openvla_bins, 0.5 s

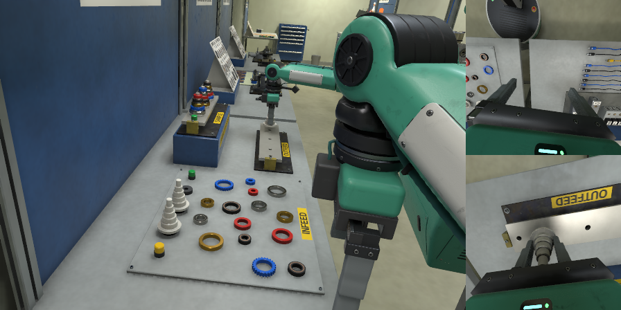R 160 -150 1496, -6 91 40, -8 40 -91, 41. L 117 112 370, -6 91 41, -24 38 -89, 110. Camera 537, 7 -91 -40

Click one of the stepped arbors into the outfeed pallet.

127 137 132 128 128 128 72 128 128 128 128 128 128 255
